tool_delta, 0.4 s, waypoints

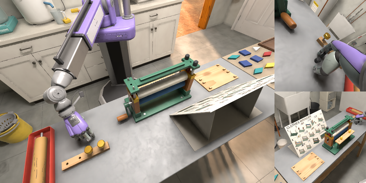R -276 564 235, 0 100 0, 64 -1 -77, 42, tips 15 19 122, 24 76 123, 6 76 123, -9 31 78, -18 32 70. Base. Camera 586, -6 76 65, 100 7 0

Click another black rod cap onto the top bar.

R499501500500500500499t500501500i500499500m500499500r500500500l500500500
